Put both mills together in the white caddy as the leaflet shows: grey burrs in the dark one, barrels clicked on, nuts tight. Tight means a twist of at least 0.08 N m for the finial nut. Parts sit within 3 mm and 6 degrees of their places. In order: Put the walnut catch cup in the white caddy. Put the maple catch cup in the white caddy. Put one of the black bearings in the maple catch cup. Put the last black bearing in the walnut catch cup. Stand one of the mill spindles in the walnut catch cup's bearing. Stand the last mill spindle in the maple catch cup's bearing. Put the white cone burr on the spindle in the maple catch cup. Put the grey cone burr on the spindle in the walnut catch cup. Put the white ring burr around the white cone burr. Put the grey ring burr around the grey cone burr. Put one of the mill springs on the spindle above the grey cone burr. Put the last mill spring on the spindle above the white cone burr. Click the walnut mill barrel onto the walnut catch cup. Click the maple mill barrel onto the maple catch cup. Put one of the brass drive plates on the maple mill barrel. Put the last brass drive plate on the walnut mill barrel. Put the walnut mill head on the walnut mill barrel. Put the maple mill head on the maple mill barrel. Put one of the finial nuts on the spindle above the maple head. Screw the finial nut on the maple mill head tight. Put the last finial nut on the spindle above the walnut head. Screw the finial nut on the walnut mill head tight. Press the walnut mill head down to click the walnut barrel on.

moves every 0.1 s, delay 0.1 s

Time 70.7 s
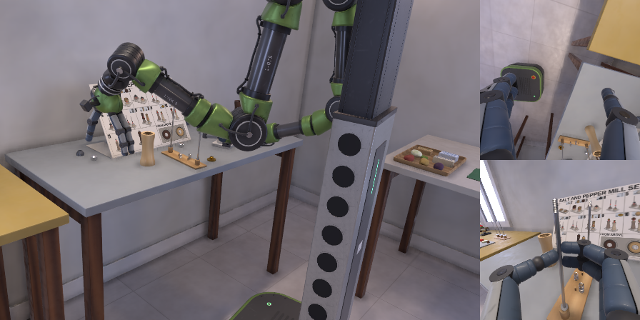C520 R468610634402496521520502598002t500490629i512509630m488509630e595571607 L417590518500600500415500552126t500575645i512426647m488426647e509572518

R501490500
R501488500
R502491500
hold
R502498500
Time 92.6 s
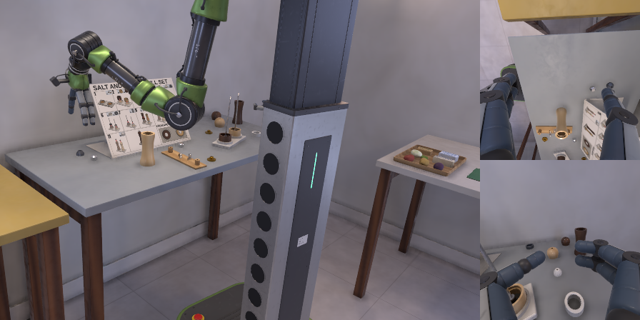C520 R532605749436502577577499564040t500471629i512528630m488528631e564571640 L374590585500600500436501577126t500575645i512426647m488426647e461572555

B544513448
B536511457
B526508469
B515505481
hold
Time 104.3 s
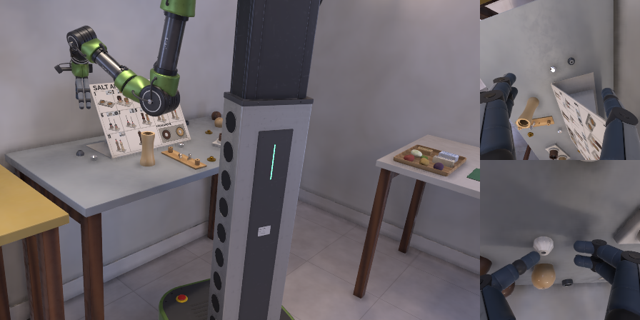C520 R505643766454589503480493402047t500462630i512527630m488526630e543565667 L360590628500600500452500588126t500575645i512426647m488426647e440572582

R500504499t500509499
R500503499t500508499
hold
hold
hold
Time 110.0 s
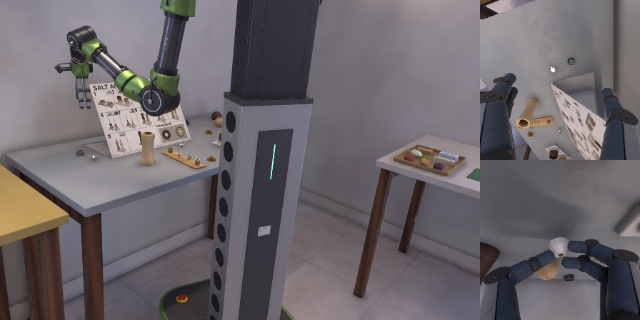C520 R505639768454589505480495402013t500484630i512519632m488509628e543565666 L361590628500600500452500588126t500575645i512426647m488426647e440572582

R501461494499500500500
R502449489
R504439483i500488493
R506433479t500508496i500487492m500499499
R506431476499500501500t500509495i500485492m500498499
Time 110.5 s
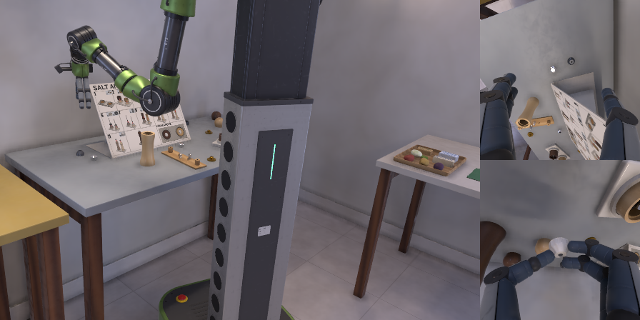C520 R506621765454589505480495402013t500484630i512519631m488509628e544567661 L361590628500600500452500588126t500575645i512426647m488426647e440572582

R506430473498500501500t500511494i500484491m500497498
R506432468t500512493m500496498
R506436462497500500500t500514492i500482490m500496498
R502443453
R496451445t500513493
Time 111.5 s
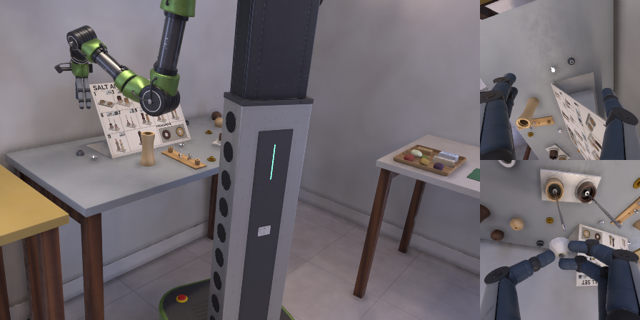C520 R504581731455589503479493402010t500485630i512519632m488505626e547572641 L360590628500600500452500588126t500575645i512426647m488426647e440572582

Rt500507497i500485491m500503501
Rt500503499i500488494m500505503
hold
Rt500504498
Rt500505497m500501500
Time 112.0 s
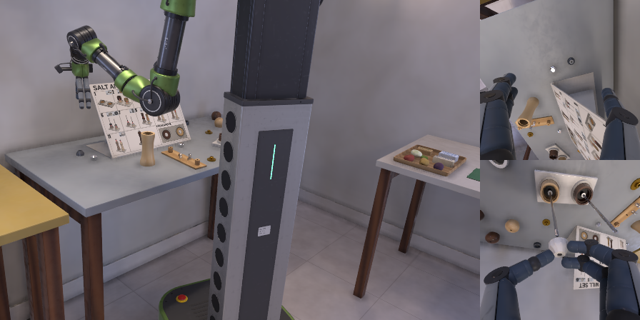C520 R503584729455589502480492402013t500484631i512518631m488509629e548572637 L360590629500600500452500588126t500575645i512426647m488426647e440572583

R501501499t500506497
R501503500501500500500t500507497i500489494
R502506500
R502507500502500499500t500508496i500488493m500499499
R502507499
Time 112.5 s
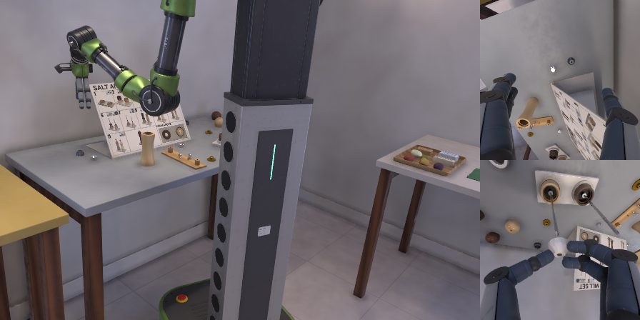C520 R503585729455589503480493402013t500484630i512518631m488509629e548572636 L360590628500600500452500588126t500575645i512426647m488426647e440572582

R502507499
R501507499t500508496
R501507500i500487493m500499500
R500506500t500509496
R501506500i500487492
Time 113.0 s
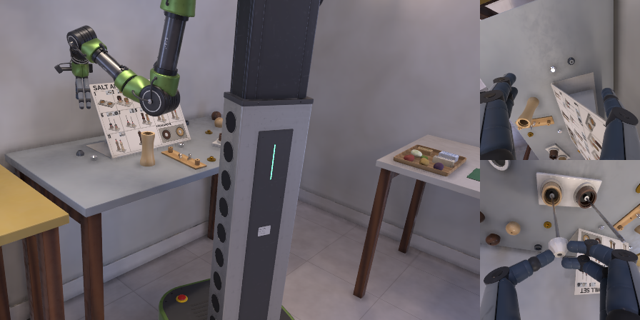C520 R504588729455589504480494402012t500484630i512518631m488508628e549573634 L360590628500600500452500588126t500575645i512426647m488426647e440572582

R501505499t500509495i500486492m500499499
hold
hold
hold
R501508500
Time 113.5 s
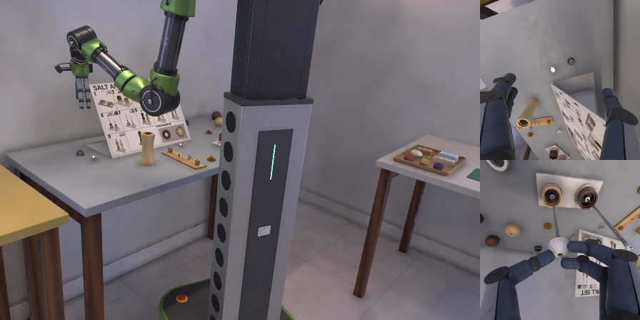C520 R504590729455589504480494402012t500484630i512518632m488508627e549573634 L360590628500600500452500588126t500575645i512426647m488426647e440572582

R501517500
R501527499501500500500
R501533499
R500538499m500499500
R500542500
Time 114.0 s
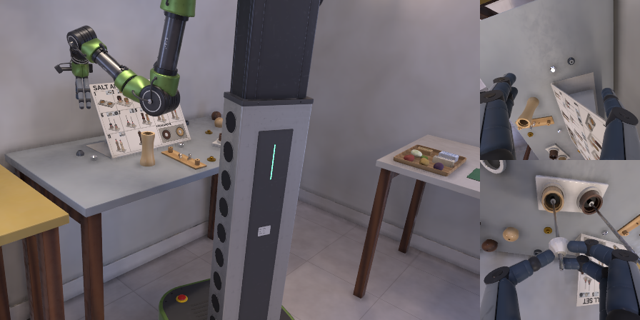C520 R504599729456589505480495402012t500484630i512518632m488507627e550573631 L360590628500600500452500588126t500575645i512426647m488426647e440572583

R500545501
R500546501t500511495i500484491m500499500
R500546501t500512493i500484490m500498499
R501545500
R501540500t500511494
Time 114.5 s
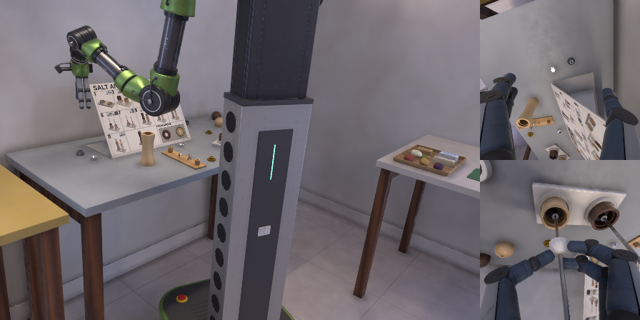C520 R503618730455589505480495402011t500484630i512518631m488506627e551573628 L360590628500600500452500588126t500575645i512426647m488426647e440572583

R502533499
R501526499m500501500
R501520499
R501512499
R501506499
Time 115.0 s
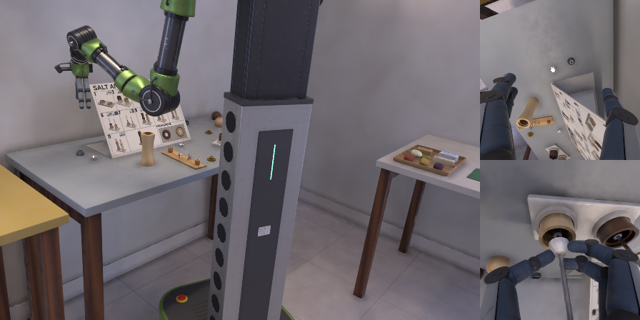C520 R503630730455589505480495402011t500484630i512519631m488506626e551573628 L360590628500600500452500588126t500575645i512426647m488426647e440572583

hold
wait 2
Rt500508496i500487493
Rt500503499i500495498
Rt500499500i500501500m500501500
Rt500498500i500502500m500502500
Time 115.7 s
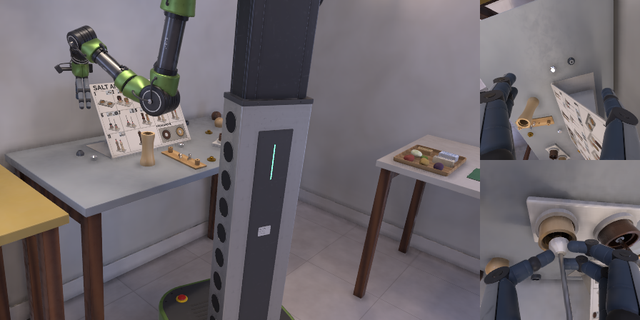C520 R503631730456589505480495402011t500484630i512518632m488506626e551573628 L360590628500600500452500588126t500575645i512426647m488426647e440572583

Rt500495500i500506500m500507501
Rt500487500i500513500m500516503
Rt500487499m500517503
Ri500506499m500516503
Rm500510502
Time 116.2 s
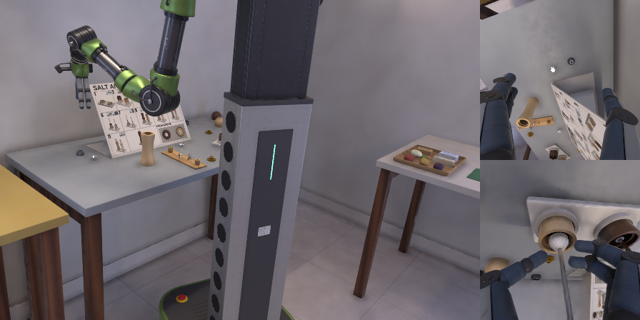C520 R503631730456589505480495402036t500472630i512529631m488521629e551573628 L360590628500600500452500588126t500575645i512426647m488426647e440572583

Rm500506501
R501498499 L501501500
R503492499 L499510501501501497500
R507484498 L497522504503503492500
R516478497 L493540508505505486500
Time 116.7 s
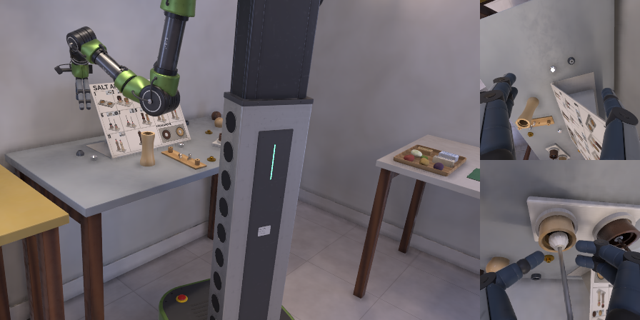C520 R504630730456589505480495402042t500470629i512529630m488528630e551573628 L360592629502600500453501588126t500575645i512426647m488426647e440572582

R526476495500501499500 L491555512507507481500
R538476497499503496500 L490566514508508478500
R546476500498505492500 L490571515508508477500
R556478505496509487500 L491571514508507478500
R563479509495512483500 L492567512507506481500
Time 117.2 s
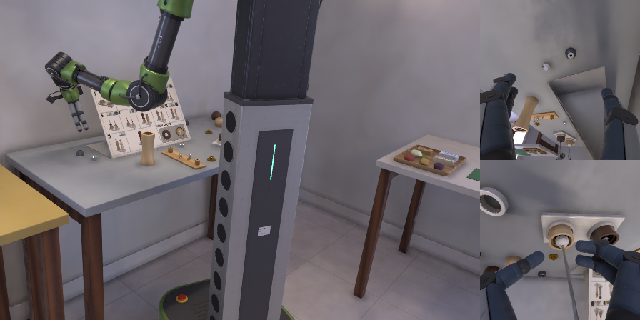C520 R517621729460592505476495403042t500470629i512529630m488529630e551573624 L357616634531595507463505593126t500575645i512426647m488426647e430569585

R568480512495514481500 L495554507505504487500
R569480513495515479500 L498539504
R568481513495515479500 L501523501
R564481511495514481500
R552484510496512484500
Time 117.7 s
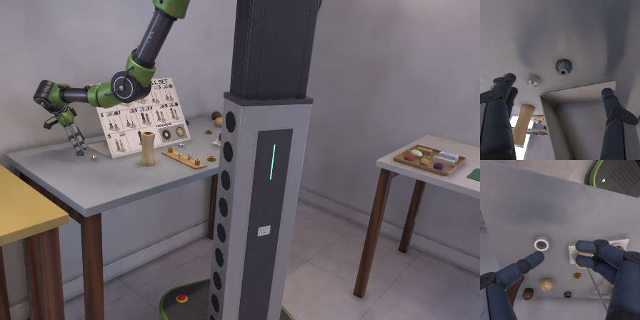C520 R544613733487599504456497410042t500470629i512529630m488529630e550573630 L355635637545589510469505595126t500575645i512426647m488426647e416564589

R539489507496509488500
R523494504
R511497502499502496500
hold
hold
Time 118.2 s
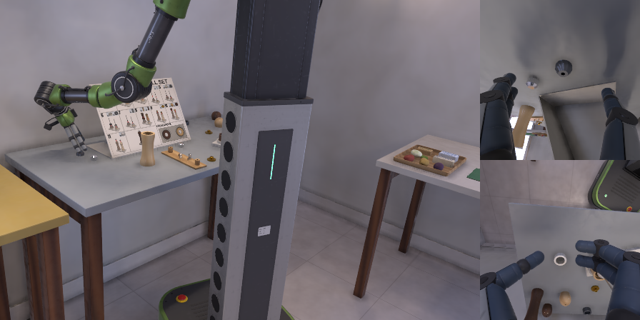C520 R557609735500600500448500415042t500470629i512529630m488529630e550573636 L355635637545589510468505595126t500575645i512426647m488426647e416564589

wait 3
L500499500
hold
hold
L500499500
R501500500
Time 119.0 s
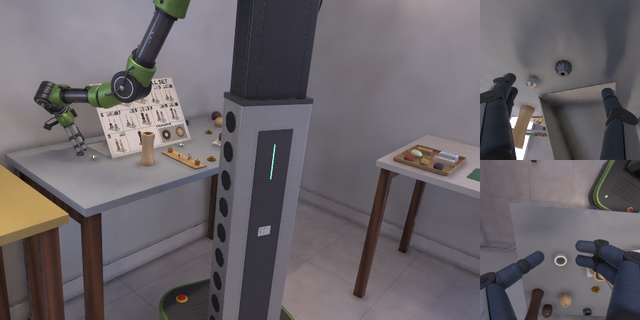C520 R557609735500600500448500415042t500470629i512529630m488529630e550573636 L355635638545589510468505595126t500575645i512426647m488426647e416564589

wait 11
Lt500492500i500509500m500509500
Lt500488500i500512500m500512500
Lt500488500i500511500m500511500
Lt500489499i500511499m500511499
Lt500489500i500511500m500511500
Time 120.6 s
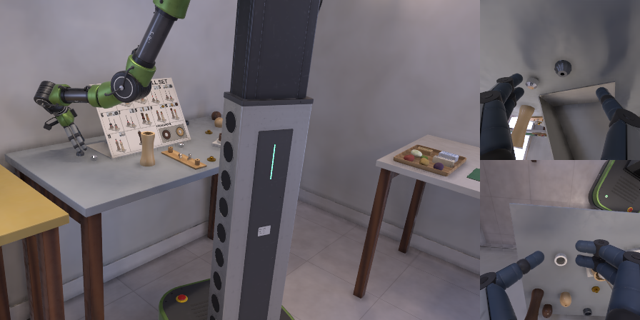C520 R557609735500600500448500415042t500470629i512529630m488529630e550572636 L355635638545589510468505595110t500565646i512437647m488437647e416564589

Lt500489500i500511500m500511500
Lt500488500i500512500m500512500
Lt500488498i500512497m500512497
Lt500489493i500512493m500512493
Lt500488487i500513487m500513487
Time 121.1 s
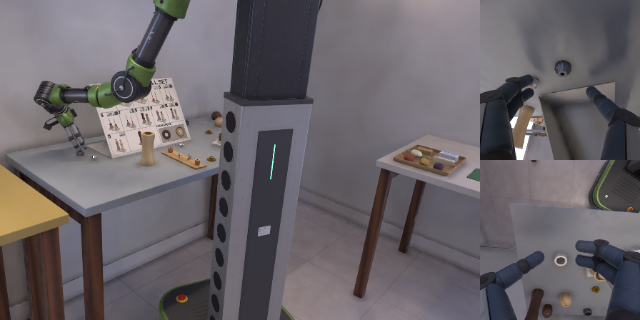C520 R557609735500600500448500415042t500470629i512529630m488529630e550572636 L355635638545589510468505595077t500548645i512454646m488454646e416564589

Lt500488486i500512487m500512487
Lt500488489i500510490m500510490
Lt500498500i500500499m500500499
Lt500494498i500503499m500503499
Lt500498499i500502499m500501499
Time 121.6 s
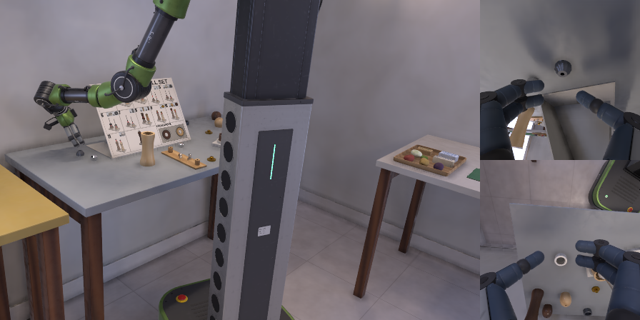C520 R557609735500600500448500415042t500470629i512529630m488529630e550572636 L355635638545589510468505595045t500532632i512469632m488469632e416564589

Lt500491494i500508496m500508496
Lt500499499i500499499m500499499
Li500501500m500501500
L501503499i500499501
L501509499
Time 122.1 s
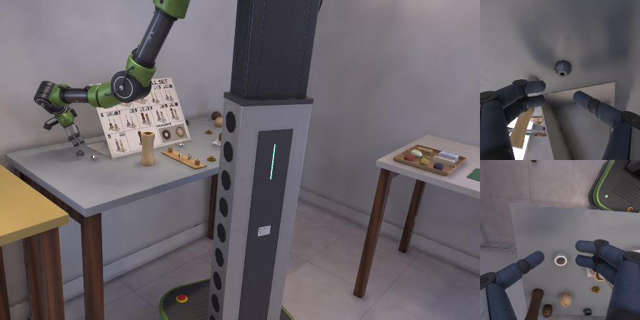C520 R557609735500600500448500415042t500470629i512529630m488529630e550572636 L355635638545589510468505595038t500527629i512473630m488472630e416564589

L501516499
L501520500501501500500
L501520500
L501517499
L500512499
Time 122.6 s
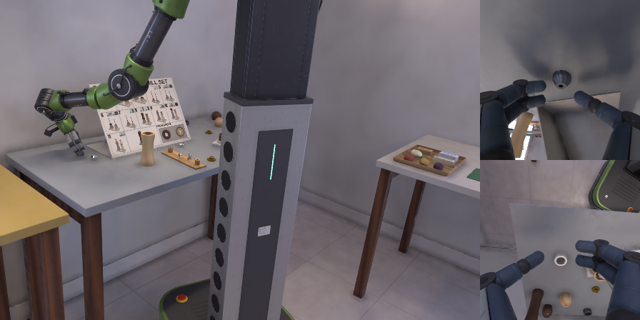C520 R557609735500600500448500415042t500470629i512529630m488529630e550572636 L355642638545589510469505595038t500528630i512473631m488473631e413563590

hold
hold
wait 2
L501501499
L501502499
L501502499
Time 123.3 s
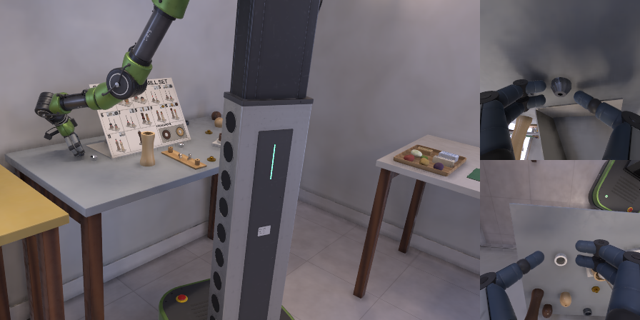C520 R557609735500600500448500415042t500470629i512529630m488529630e550572636 L355645638545589510469505595038t500528630i512473631m488473631e412562590

hold
hold
hold
L501499499t500492500i500509500m500508500
L501499498t500488500i500512500m500512500
Lt500488500i500512500m500512500
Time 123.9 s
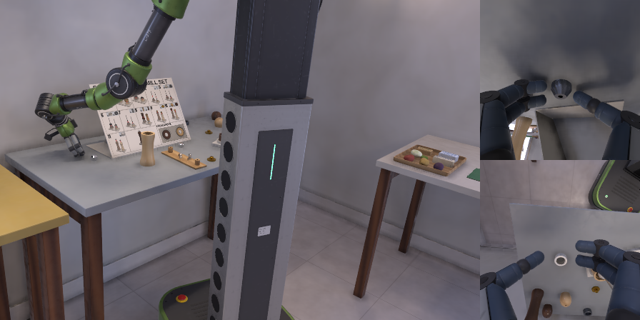C520 R557609735500600500448500415042t500470629i512529630m488529630e550572636 L355645637545589510469505595031t500525630i512476631m488476631e412562590

Lt500494500i500505500m500505500
Lt500498498i500501498m500500499
hold
Lt500495497i500506498m500503499
hold
Lt500496499
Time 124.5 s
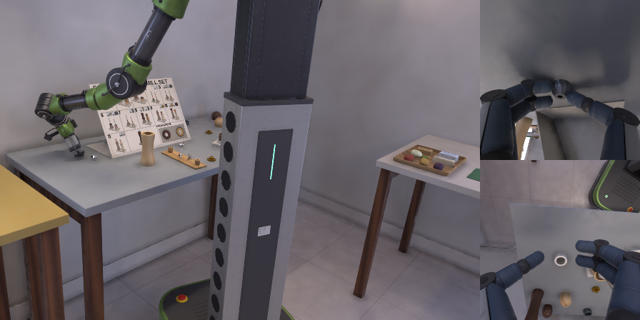C520 R557609735500600500448500415042t500470629i512529630m488529630e550573636 L355645637545589510469505595017t500517629i512482630m488484630e412562590

Lm500501500
hold
hold
hold
L501499500
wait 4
L501499499
hold
hold
hold
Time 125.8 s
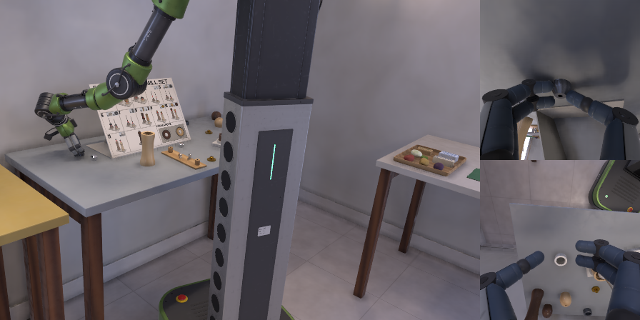C520 R557609736500600500448500415042t500470629i512529630m488529630e550573636 L355645637545589510469505595015t500517629i512482631m488486630e412562590

L501498500
hold
L501498500
Li500507497m500501500
hold
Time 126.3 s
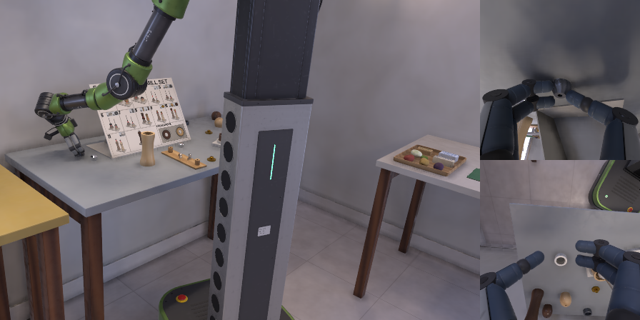C520 R557609735500600500448500415042t500470629i512529630m488529630e550573636 L355645637545589510469505595015t500517629i512482632m488486630e412562590

Lt500495498i500508495m500501499
hold
Lt500494498m500502499
hold
Lt500493497i500509495
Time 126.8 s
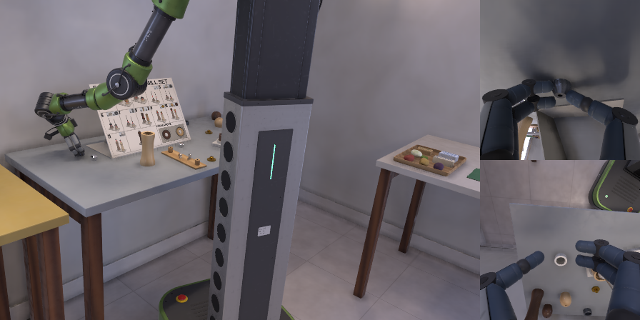C520 R557609735500600500448500415042t500470629i512529630m488529630e550573636 L355645637545589510469505595014t500517629i512482631m488488629e412562590

Lt500493496i500511494m500502499
hold
Lt500492496i500512494m500502499
L501498499
L501497499t500491495i500513493m500502499
L501496499
L500495500t500489495i500514493m500503499
L500493500
